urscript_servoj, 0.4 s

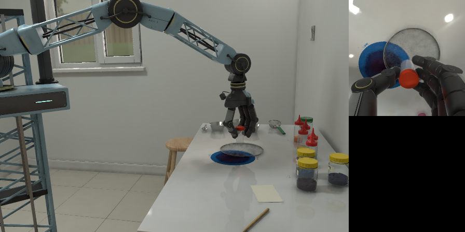R joints -64 68 10 54 -9 56 -18, 393 842 87, -1 5 -100, 0 100 5, 27, tips 0 -24 175, 30 19 177, 0 27 178, -30 19 177. Torso joints 535. Camera 1318 -21 436, -84 50 -22, 52 85 -4
servoj([-1.1113, 1.1782, 0.1708, 0.9500, -0.1600, 0.9780, -0.3123])
rq_move(209)
set_thumb([0.000, -0.024, 0.175])
set_index([0.030, 0.019, 0.177])
set_middle([0.000, 0.027, 0.178])
set_ring([-0.030, 0.019, 0.177])
set_torso([0.535])

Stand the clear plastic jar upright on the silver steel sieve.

servoj([-1.1326, 1.2340, 0.1694, 0.8898, -0.1623, 0.9731, -0.3005])
rq_move(234)
set_thumb([0.000, -0.018, 0.173])
set_index([0.030, 0.020, 0.177])
set_middle([0.000, 0.017, 0.176])
set_ring([-0.030, 0.020, 0.177])
